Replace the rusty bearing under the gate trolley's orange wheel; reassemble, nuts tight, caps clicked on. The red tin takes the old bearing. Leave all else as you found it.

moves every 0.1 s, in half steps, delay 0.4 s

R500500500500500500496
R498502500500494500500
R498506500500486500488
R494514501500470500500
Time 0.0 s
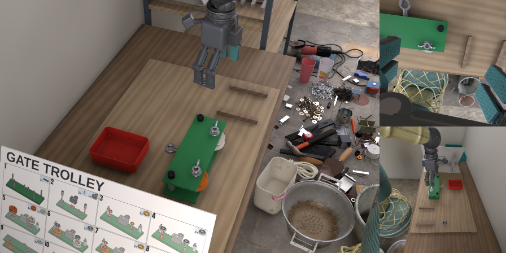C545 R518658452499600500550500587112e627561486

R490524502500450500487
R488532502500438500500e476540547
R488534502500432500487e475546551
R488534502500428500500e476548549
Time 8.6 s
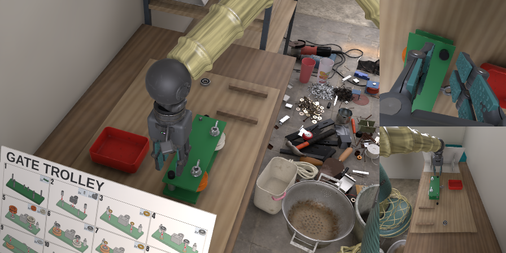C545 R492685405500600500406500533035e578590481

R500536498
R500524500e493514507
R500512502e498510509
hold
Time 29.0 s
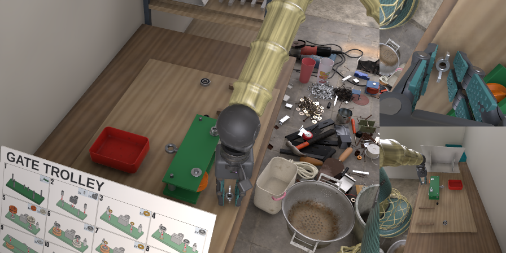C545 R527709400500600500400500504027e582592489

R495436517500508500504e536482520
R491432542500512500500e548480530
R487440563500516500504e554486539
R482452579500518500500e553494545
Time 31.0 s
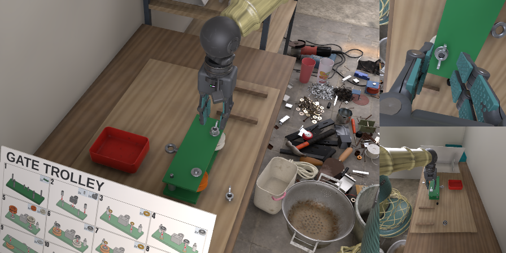C545 R518685441500600500406500533037e609590510

R502522500
R500518500
R500510498
hold
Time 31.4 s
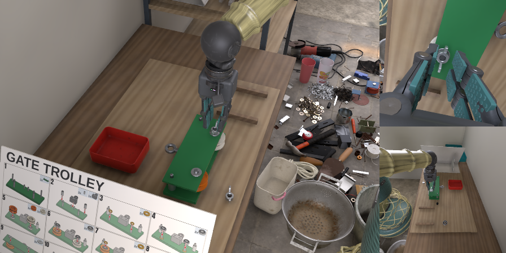C545 R519689441500600500406500534024e608591511

hold
R500500500500500500476
hold
hold
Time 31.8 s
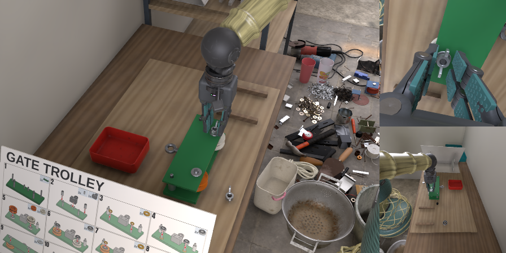C545 R519691441500600500406500534024e607592511

hold
hold
hold
R502500500500476500500e496516511
R502500498500432500500
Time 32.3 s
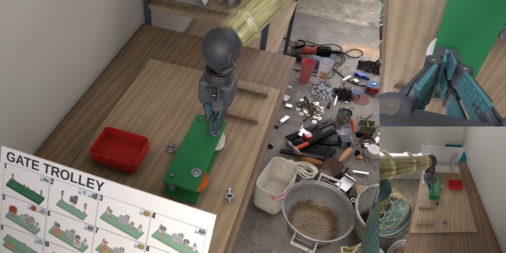C545 R518691441500600500406500534003e607592511

R502498500500424498500e493536526
R502500500500458498500
R502500500500488500500
hold
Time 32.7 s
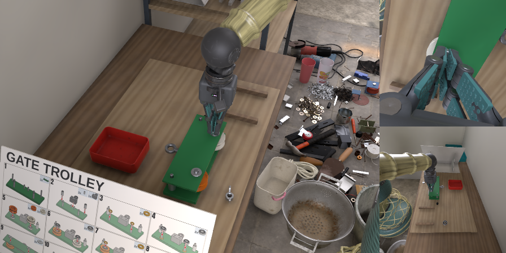C545 R519691441500600500402500521003e607593512

hold
R502500500500500500540
R502500500500500500540
R500498498500500500540
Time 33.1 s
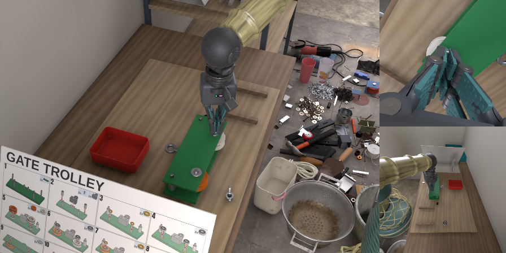C545 R518691441500600500400500493003e606597515

R500498498500500500524
hold
hold
R493502518500502498500
R480504546500506498500
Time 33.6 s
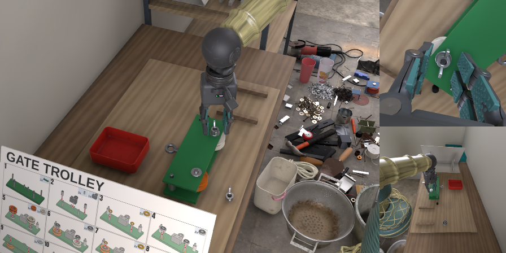C545 R519691441500600500400500493049e606597515

R468504559500508500500
R460502546500510500500e493516505
R452500513502510500500e472512491
R447500477502510502500
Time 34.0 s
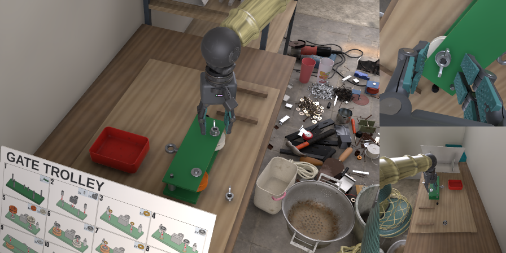C545 R518692444500600500400500494050e607598516

R458498447500510502500
R484498426500510502500
R508498421500510502500e470480461
R523498427500510500500e482482469
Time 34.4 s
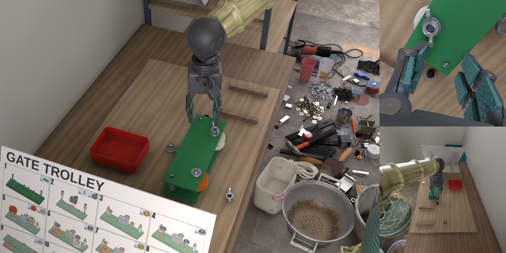C545 R510692451501600500400501501050e605601516

R536500453500510500500e501482484
R550498487500510500500e528484507
R553498523498510500500
R542498551498510500500
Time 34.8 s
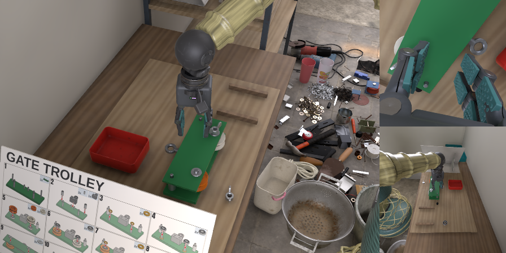C545 R506692436500600500400500509050e595596506

R525500569500510498500
R509500582500510498500e544514541
R490498577500510500500e529518533
R472500558502510500500e507514515
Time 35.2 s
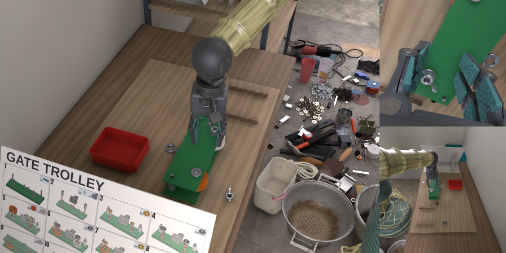C545 R516692435499600500401499516049e604593510

R456500524502508500500
R443500490502508500500
R446500461502510500500
R466500435500510500500e449490456
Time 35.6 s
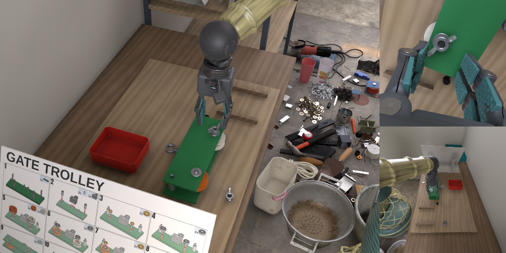C545 R516691451500600499403500524050e610597516

R487498421500510502500e460486461
R504498422500510502500e470480461
R522498443500510500500e491478475
R544498476500510500500e520482498
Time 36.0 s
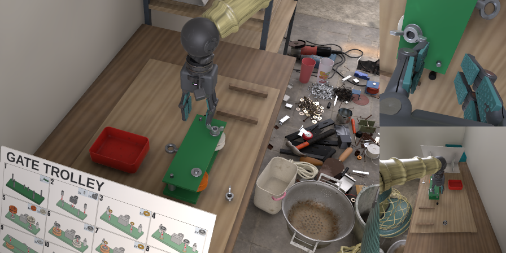C545 R506692448501600500405501530050e600596509

R559498510500510500500
R556500537498510500500
R541498559498510500500
R529500578500510498500e557510546
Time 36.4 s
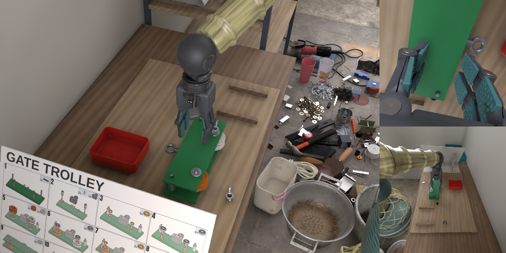C545 R507691434500600500407500536050e596592503

R510500577500510498500e542516539
R487500563500510500500e521514525
R464498537502510500500e490508502
R444498506502510500500e460506481
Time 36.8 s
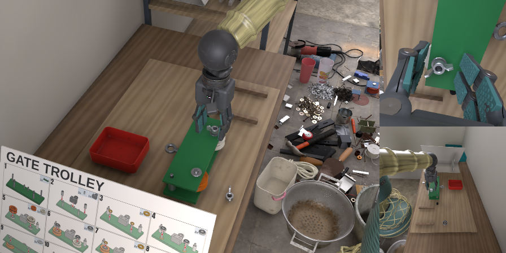C545 R518691443499600500410500544050e610591512

R438500475502510500500e445500465
R451502444502510500500e441492454
R468500427500510500500e448486451
R482498424500510502500e459484453
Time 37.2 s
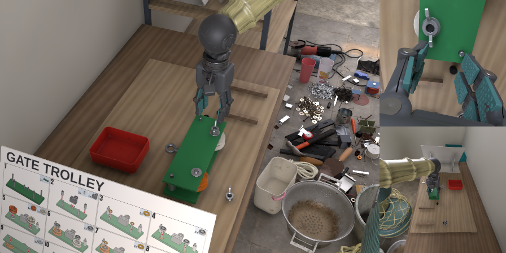C545 R516691454500600499413500550050e612593515

R507498440500510502500
R538498465500510500500
R558498495500510500500
R561498521498510500500e552488529
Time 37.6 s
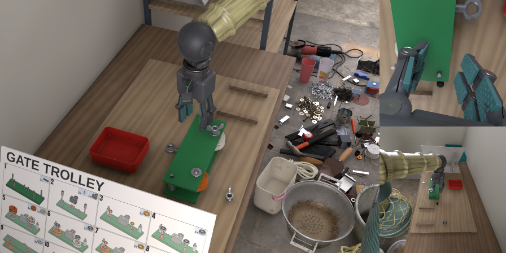C545 R505691443501600500418501557050e598591503

R555498547498510500500e561498542
R549500568500510498500e566504547
R531498571500510498500e554508541
R506498564500510498500e532510529
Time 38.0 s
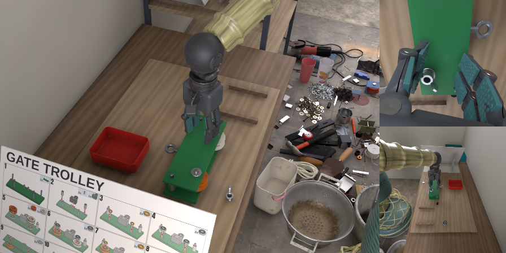C545 R513691437500600501422500563049e604587504

R476500545502510500500e500510510
R447502522502510500500
R433500492502510500500
R437500459502510500500
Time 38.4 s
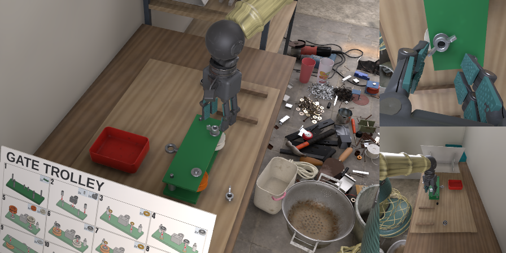C545 R522691451500600499428500569050e615588512

R450500438500510502500e440494452
R463500432500510502500e449494454
R491498441500510500500e471488465
R528498454500510500500e503480481
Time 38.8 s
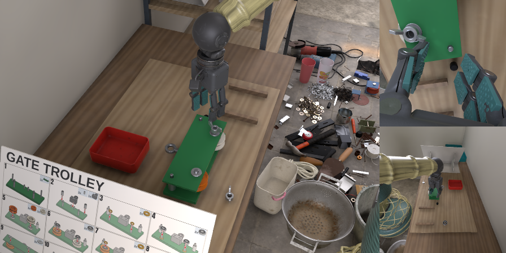C545 R511691453500600500433501574050e606589507

R555498478500510502500
R566498506498510502500
R567498532498510500500
R567498553500508498500e567496543
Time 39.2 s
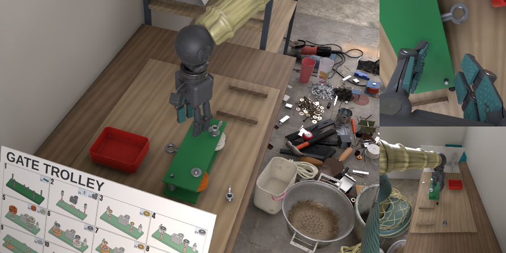C545 R505691442501600500438500578050e599587500

R549498556500508498500e558504540
R525500546500510498500e537504526
R507500517502508498500e511500506
R500500478
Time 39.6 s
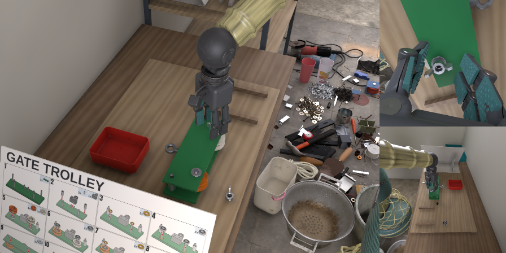C545 R520691443499600500444500583050e612582505

R487500454
R467498451500500500500
R463500464
R479500484
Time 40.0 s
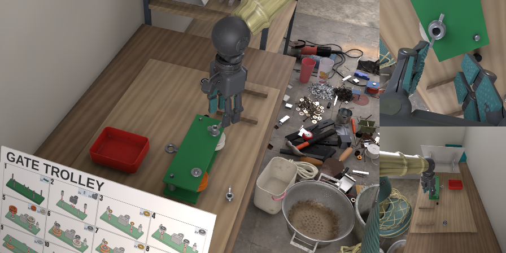C545 R525691450500600500449500586050e616582507

hold
hold
hold
R500502500500504500495
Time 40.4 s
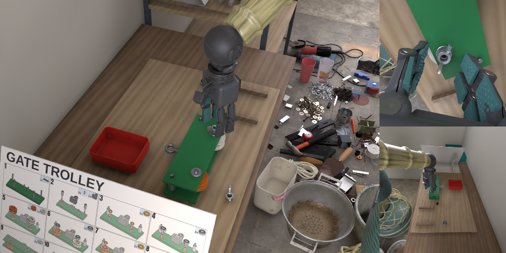C545 R519691441501600500449500586050e609581501

R500506500500506500486
R500508498500508500500
R500508498500510500496e496502501
R500506500500508500500
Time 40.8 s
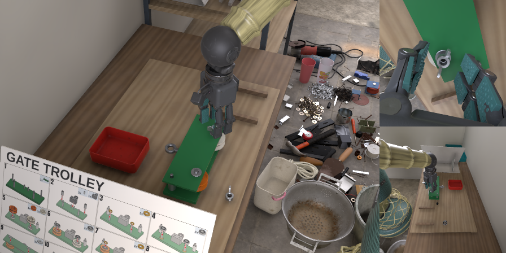C545 R519690441500600500449500586050e609581501

R502506502500506500500
R502504500
hold
hold
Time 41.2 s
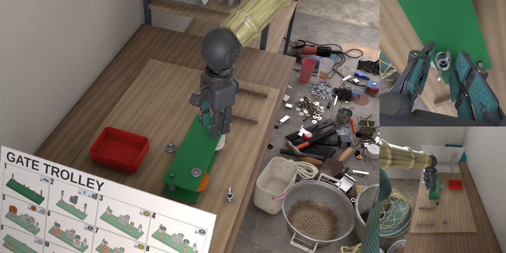C545 R519692441500600500455500590032e608581501

R500500500500500500468
hold
hold
hold
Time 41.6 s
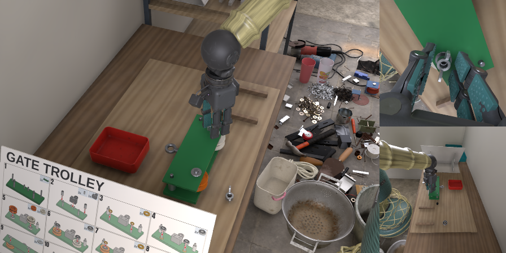C545 R519693441500600500457500590031e608581501

hold
hold
hold
hold
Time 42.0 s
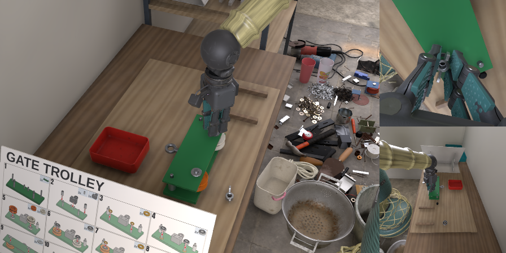C545 R518693441500600500457500590015e608581501

R502500500500454500500
R502498500500408500500e496546543
R502498500500392500500
R502496500500390500500e495556550
R502496500500388498500
R502494500498396498500e497550539
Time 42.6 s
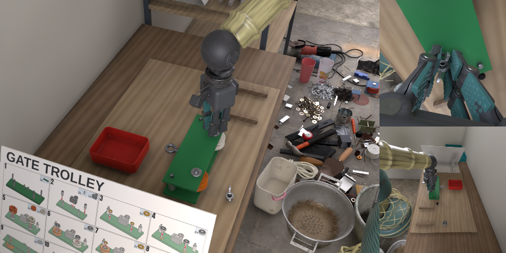C545 R518693441500600500438500578015e607586505

R502496500498436500500
R500500500500476500500
hold
R500500498
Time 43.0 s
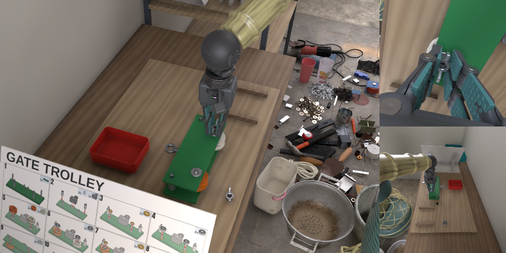C545 R519692441500600500400500508015e606597514

R500498500
R502490500
R504484497
R519484494500504500500
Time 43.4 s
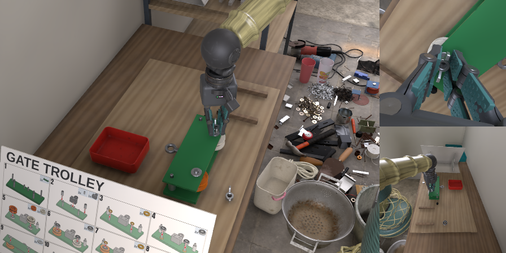C545 R519692441500600500401500488015e606598515

R537492489500506500500
R558510485500508500500e528492509
R570528481500512500500e527496513
R568550483500514500500e516502511
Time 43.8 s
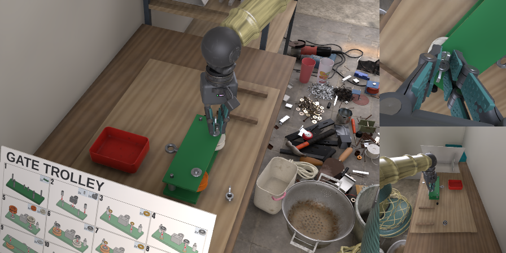C545 R519690441500600500401500489015e607597515

R556562484500512500500e501506506
R535566490500510498500e488512502
R517556495500508498500e482514501
R508540499
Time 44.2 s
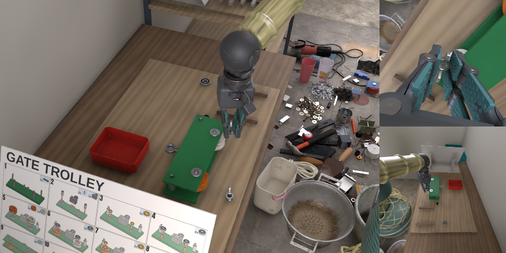C545 R532694438500600500400500497015e613595517

R502524500500502500500
R500512500
hold
hold
